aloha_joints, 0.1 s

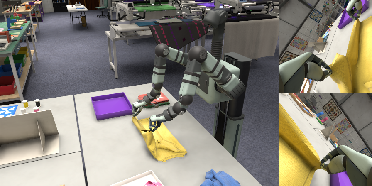R joints 123 -8 9 120 20 53 19, 530 -150 58, 35 0 -94, 94 1 35, 0, tips 9 35 103, 14 44 104, 6 38 53, -9 36 47. L joints 139 -7 -14 125 -37 34 -39, 519 157 136, 32 1 -95, -82 50 -27, 0, tips 13 -34 103, 14 -46 105, 5 -38 53, -9 -36 47. Torso joints 710. Base. Camera 896 1185 893, -26 -86 -44, -95 30 -3
[2.422, -0.124, -0.238, 2.177, -0.652, 0.598, -0.683, 0.00, 0.013, -0.034, 0.103, 0.014, -0.046, 0.105, 0.005, -0.038, 0.053, -0.009, -0.036, 0.047, 2.154, -0.145, 0.164, 2.095, 0.341, 0.929, 0.336, 0.00, 0.009, 0.035, 0.103, 0.014, 0.044, 0.104, 0.006, 0.038, 0.053, -0.009, 0.036, 0.047, 0.710, 0.000, 0.000, 0.000]

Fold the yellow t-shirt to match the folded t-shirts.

[2.416, -0.094, -0.244, 2.257, -0.706, 0.676, -0.792, 0.00, 0.014, -0.047, 0.098, 0.016, -0.032, 0.099, 0.005, -0.037, 0.053, -0.009, -0.036, 0.047, 2.127, -0.145, 0.186, 2.114, 0.424, 0.998, 0.397, 0.00, 0.015, 0.047, 0.098, 0.016, 0.031, 0.098, 0.006, 0.038, 0.053, -0.008, 0.035, 0.047, 0.710, 0.000, 0.000, 0.000]
